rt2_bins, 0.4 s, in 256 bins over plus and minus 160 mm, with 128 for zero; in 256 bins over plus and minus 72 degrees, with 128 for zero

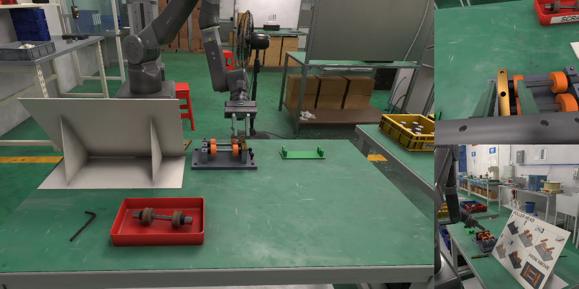R 500 350 100, 78 -9 -62, -11 -99 0, 30. Base. Camera 1335 141 504, -88 13 -46, 14 99 2

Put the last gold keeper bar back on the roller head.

0 100 71 135 129 127 119 184 128 128 128
